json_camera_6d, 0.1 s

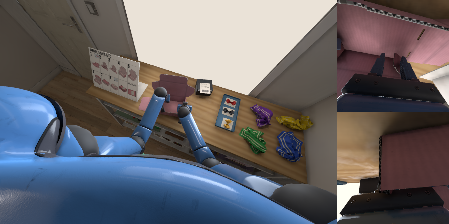R 124 -44 928, 15 -24 96, -99 -13 12, 16. L -30 -83 929, 7 10 99, -99 -14 8, 43. Camera 824, 0 -47 -88
{"right": {"position": [0.124, -0.044, 0.928], "rotation": [-0.093, 0.963, 0.252, -0.985, -0.126, 0.118], "gripper": 0.016}, "left": {"position": [-0.030, -0.083, 0.929], "rotation": [-0.147, 0.985, -0.088, -0.987, -0.140, 0.080], "gripper": 0.043}}

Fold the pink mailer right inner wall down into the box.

{"right": {"position": [0.129, -0.037, 0.944], "rotation": [-0.084, 0.954, 0.287, -0.983, -0.126, 0.133], "gripper": 0.015}, "left": {"position": [-0.023, -0.090, 0.938], "rotation": [-0.146, 0.985, -0.089, -0.987, -0.139, 0.080], "gripper": 0.040}}
